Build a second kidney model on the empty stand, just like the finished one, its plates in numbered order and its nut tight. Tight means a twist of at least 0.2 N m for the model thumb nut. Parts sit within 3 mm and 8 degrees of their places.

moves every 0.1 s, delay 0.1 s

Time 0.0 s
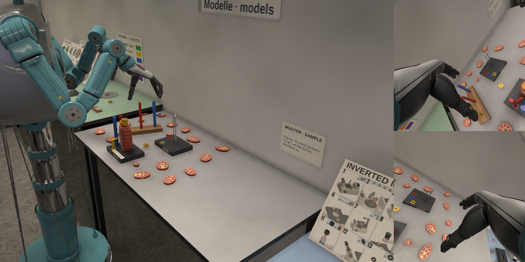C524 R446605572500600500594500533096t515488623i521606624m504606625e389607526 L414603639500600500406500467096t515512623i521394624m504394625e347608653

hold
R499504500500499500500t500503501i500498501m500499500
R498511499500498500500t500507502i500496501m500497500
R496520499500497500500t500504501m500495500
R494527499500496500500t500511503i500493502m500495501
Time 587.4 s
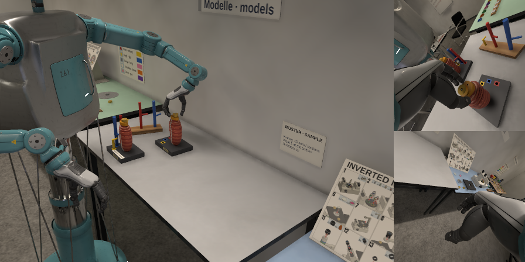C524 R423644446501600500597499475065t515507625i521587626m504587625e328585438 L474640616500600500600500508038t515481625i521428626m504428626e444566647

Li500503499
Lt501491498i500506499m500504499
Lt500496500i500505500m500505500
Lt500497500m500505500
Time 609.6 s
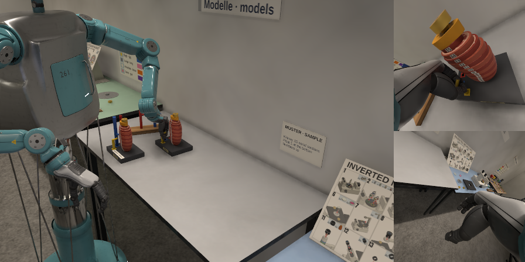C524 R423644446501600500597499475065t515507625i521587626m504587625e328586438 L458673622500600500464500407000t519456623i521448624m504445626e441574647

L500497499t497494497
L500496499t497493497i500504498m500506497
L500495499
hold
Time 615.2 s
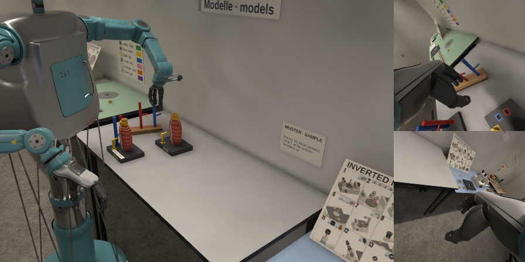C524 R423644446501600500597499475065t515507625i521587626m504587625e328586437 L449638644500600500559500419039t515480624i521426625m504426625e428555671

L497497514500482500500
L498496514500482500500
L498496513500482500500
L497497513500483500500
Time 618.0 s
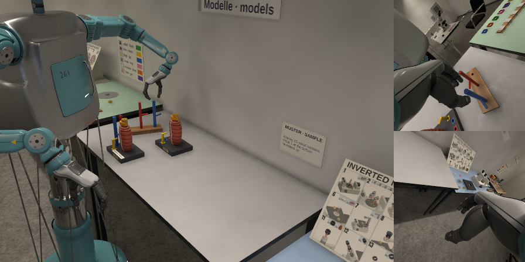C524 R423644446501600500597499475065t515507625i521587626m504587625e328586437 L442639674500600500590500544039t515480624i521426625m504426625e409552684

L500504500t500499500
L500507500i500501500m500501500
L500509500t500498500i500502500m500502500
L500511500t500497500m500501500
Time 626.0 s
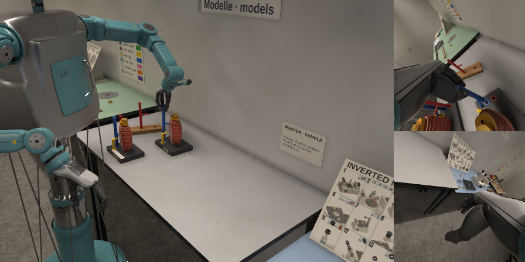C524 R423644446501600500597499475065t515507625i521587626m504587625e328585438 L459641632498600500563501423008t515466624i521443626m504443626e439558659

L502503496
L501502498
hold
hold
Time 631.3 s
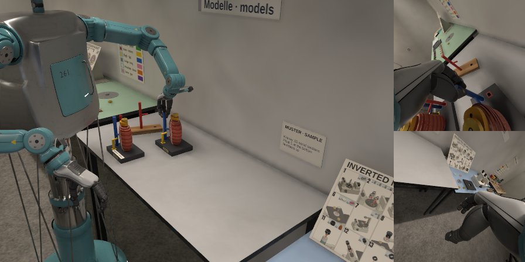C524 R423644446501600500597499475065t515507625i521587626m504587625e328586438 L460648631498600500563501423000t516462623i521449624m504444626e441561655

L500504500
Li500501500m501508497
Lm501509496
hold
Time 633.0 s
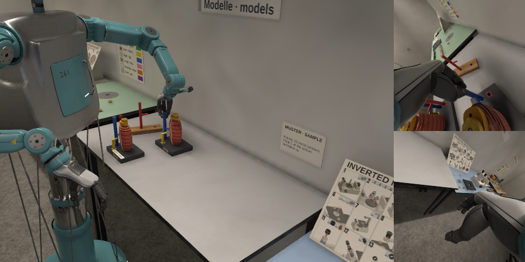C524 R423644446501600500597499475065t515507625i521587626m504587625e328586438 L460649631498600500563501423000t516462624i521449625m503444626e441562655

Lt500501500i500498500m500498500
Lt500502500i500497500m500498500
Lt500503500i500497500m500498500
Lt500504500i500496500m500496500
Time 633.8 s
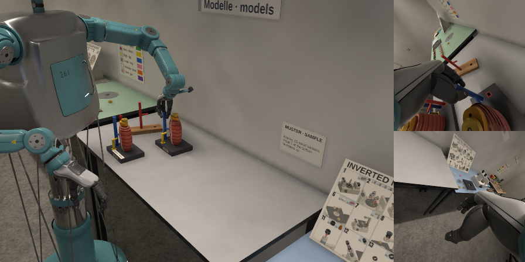C524 R423644446501600500597499475065t515507625i521587626m504587625e328586438 L460649631498600500563501423013t516467624i521441625m503438626e441562655

Lt499508500i500491500m501494499
Lt500507500i500493500
hold
Lm500498500
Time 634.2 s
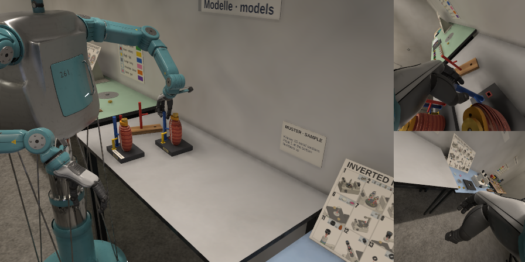C524 R423644446501600500597499475065t515507625i521587626m504587625e328586438 L460649631498600500563501423027t515474624i521432625m504432625e441562655

hold
Lt500502500i500498500m500498500
L500498500t500503500i500497500m500497500
L500495500
L500489500t500504500i500496500m500496500
L500484500m500498500
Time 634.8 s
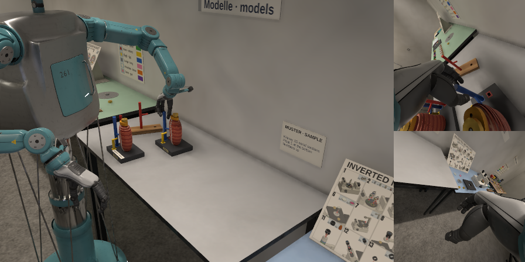C524 R423644446501600500597499475065t515507625i521587626m504587625e328586438 L460647631498600500563501423033t515477624i521429625m504429625e440561656

L501481500t500503500i500497500m500497500
L501482500t500502500
L501488500
hold
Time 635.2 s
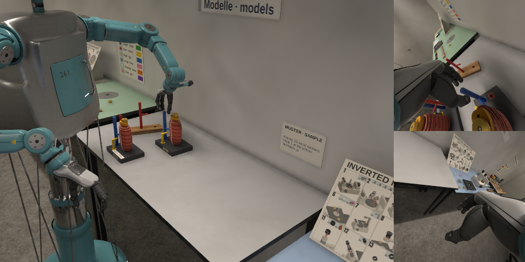C524 R423644446501600500597499475065t515507625i521587626m504587625e328586438 L461640631498600500563501423039t515480624i521426625m504426625e440557658

hold
hold
L497497503500497500500
L493494506500493499500
L490492509500490499500
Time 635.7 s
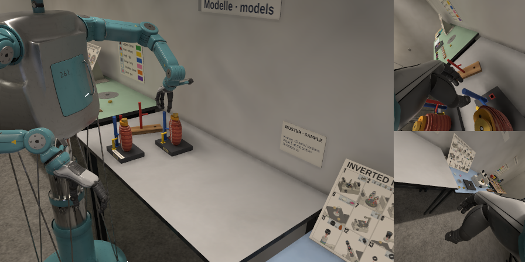C524 R423644446501600500597499475065t515507625i521587626m504587625e328586438 L460639632498600500566501425040t515480624i521426625m504425625e438557660

L487491512500487499500
L484491515500484499500
L482493517500482499500
L481497518500482500500
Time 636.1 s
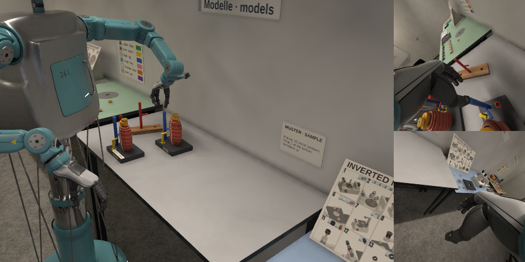C524 R423644446501600500597499475065t515507625i521587626m504587625e328586438 L454635637500600500580499439040t515480624i521426625m504425625e432555668

L481499519500482501500
L481500519500482501500
L481500519500481500500
L481500520500481500500
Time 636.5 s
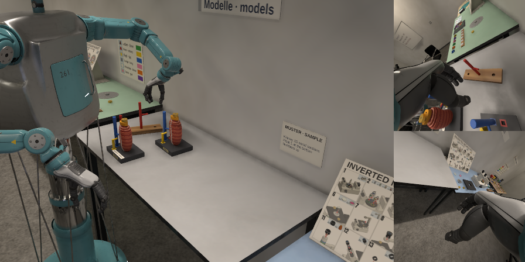C524 R423644446501600500597499475065t515507625i521587626m504587625e328586438 L446634645500600500593500463040t515480624i521426625m504425625e422553676

L482501520500482500500
L481501520500482500500
L480501519500481500500
L481500519500482501500
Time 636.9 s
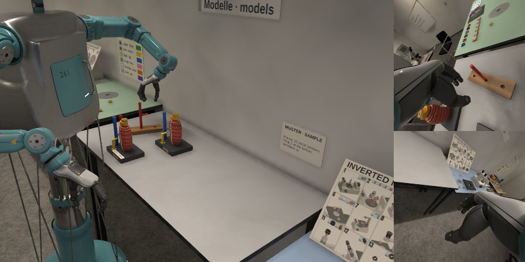C524 R423644446501600500597499475065t515507625i521587626m504587625e328586438 L438635654501600500599499490040t515480624i521426625m504425625e412551683

L482500519500482501500
L483500518500483500500
L484501517500484500500
L485503515500486500500
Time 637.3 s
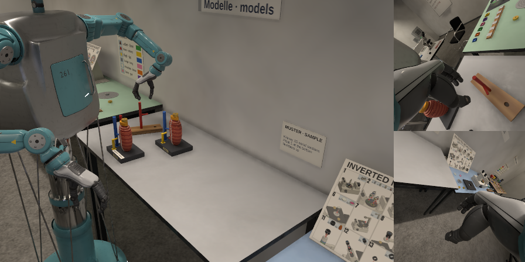C524 R423644446501600500597499475065t515507625i521587626m504587625e328586438 L430635662500600500599500516040t515480624i521426625m504425625e402549687

L487505513500488500500
L489508510500491500500
L492509509500493500500
L494507506500495500500
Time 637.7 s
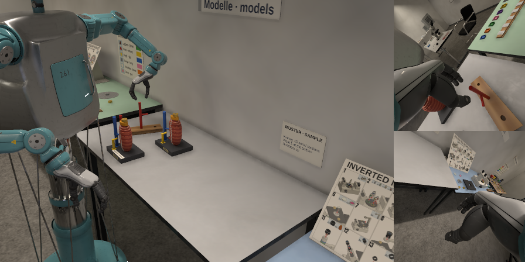C524 R423644446501600500597499475065t515507625i521587626m504587625e328586438 L425637667500600500595500532040t515480624i521426625m504425625e397547688

L496504504500497500500
L498502502
hold
hold
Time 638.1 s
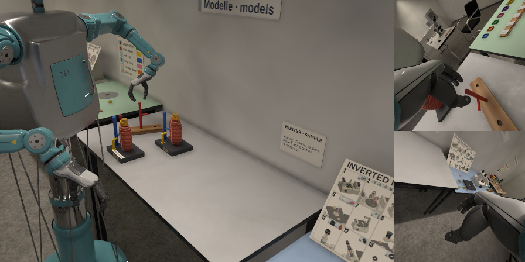C524 R423644446501600500597499475065t515507625i521587626m504587625e328586438 L424639668500600500593500536040t515480624i521426625m504425625e396547688

L500502500m500501500
L500504500t500499500m500499500
L500507501t500495500i500502500m500501500
L499509501t500498500m500502500
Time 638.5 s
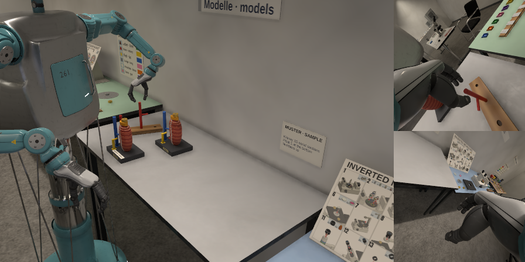C524 R423644446501600500597499475065t515507625i521587626m504587625e328586438 L424641668500600500593500535038t515479624i521426625m504425625e397548688

L499510501t500498500m500501500
L499511502t501494499i500504500m500503500
L499511501t500498500i500503500m500504500
L500510500t500497500m500501500
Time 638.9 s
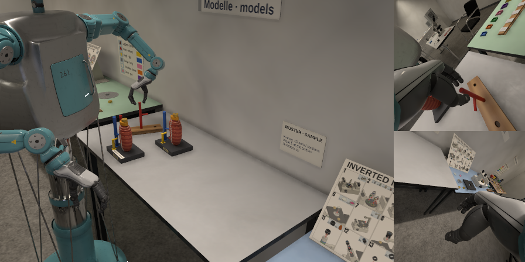C524 R423644446501600500597499475065t515507625i521587626m504587625e328586438 L423645669500600500593500535030t516474624i521430625m504429625e400549687

L500508500t500500501i500501500m500501500
L500506500t500499500
L500504500t500495499i500504500m500503500
L500502500t500499500i500499500m500499500
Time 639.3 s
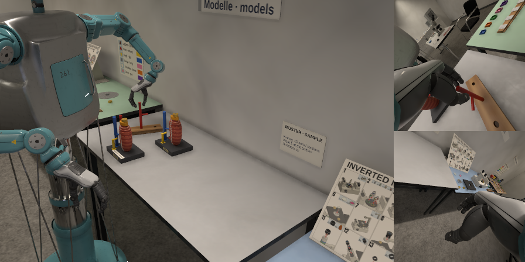C524 R423644446501600500597499475065t515507625i521587626m504587625e328586438 L423648669500600500594500535027t515473624i521432625m504430625e401550687

L500501500t500497500i500502500m500501500
Lt500503500i500499500m500501500
Lt500496500i500504500m500505500
Li500504500
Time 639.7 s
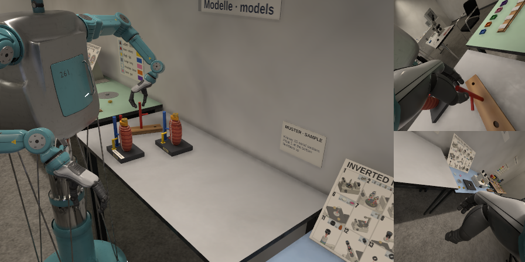C524 R423644446501600500597499475065t515507625i521587626m504587625e328586438 L423648669500600500593500535024t515472624i521433625m504432625e401550687

Li500504500m500505500
Lt500497500i500505500m500505500
Lt500497500i500505500m500505500
Lt499496500i500505500m500505500
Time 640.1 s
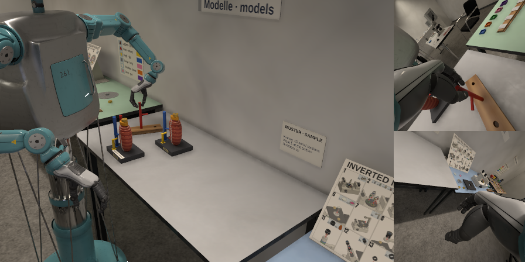C524 R423644446501600500597499475065t515507625i521587626m504587625e328586438 L423648669500600500593500535013t516467624i521439625m504438625e401550687

Li500505500m500505500
Lt500496500i500505500m500505500
Lt500501500i500505500m500500499
Li500505500m500499500
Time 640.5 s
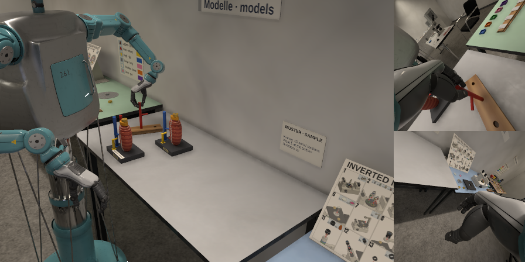C524 R423644446501600500597499475065t515507625i521587626m504587625e328586438 L423648669500600500593500535007t515466625i521445626m504442626e401550687

Lt500497499i500501499m500502499
Lt501491498i500502498m500504499
hold
Lt500492498i499502499
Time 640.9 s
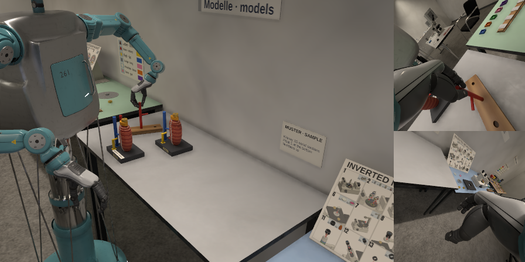C524 R423644446501600500597499475065t515507625i521587626m504587625e328586438 L423648669500600500593500535005t516464624i521446624m504442626e401550687

Li499503500m500505499
Lt500497499i500501500m500502499
Lt500501500i501500500m500500499
Li501499500m500499500
Lt500501500i500498500m500498500
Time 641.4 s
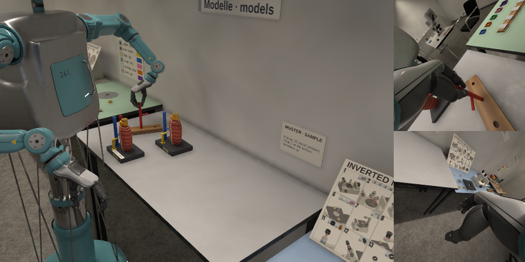C524 R423644446501600500597499475065t515507625i521587626m504587625e328586438 L423648669500600500593500535006t516465625i522446625m503441625e401550687

Lt500502500i500497500m500497500
Lt500503500i500496500m500497500
Lt500504500i500494500m500497500
Li500494500
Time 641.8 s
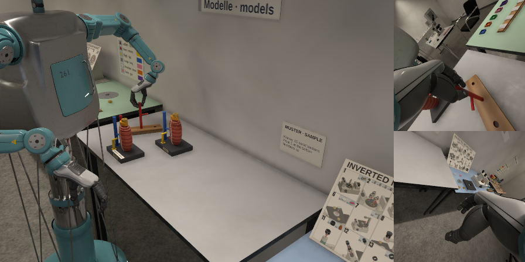C524 R423644446501600500597499475065t515507625i521587626m504587625e328586438 L423648669500600500593500535012t515467625i522443625m503438626e401550687

Lm501499500
hold
hold
L501500499
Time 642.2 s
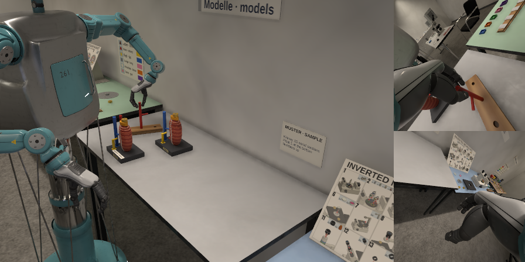C524 R423644446501600500597499475065t515507625i521587626m504587625e328586438 L423648669500600500593500535017t515469624i522437625m504436626e401550687

L501500498
hold
hold
Lt500496500i499501501m500504500
Lt500494500i499503501m500506500
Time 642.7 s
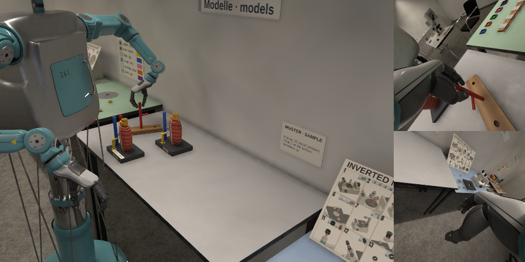C524 R423644446501600500597499475065t515507625i521587626m504587625e328586438 L424648668500600500593500535017t515469624i522437625m504437626e402550687

Li500504500m500506500
Lt500495500i500507500m500506500
Lt499500500i500506500m500501500
Lt500498499i500501499m500502499
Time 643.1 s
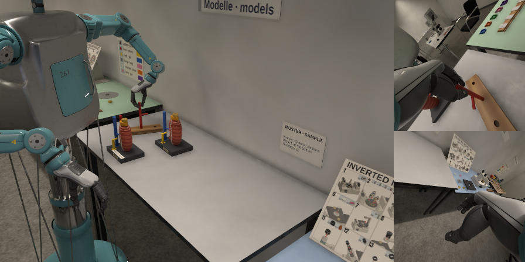C524 R423644446501600500597499475065t515507625i521587626m504587625e328586438 L424648668500600500593500535008t516465625i521441626m504442626e402550687

Lt500493497i500502498m500502498
Lt501489497i500503498m500503498
Lt501491498
Li499505499m500504499
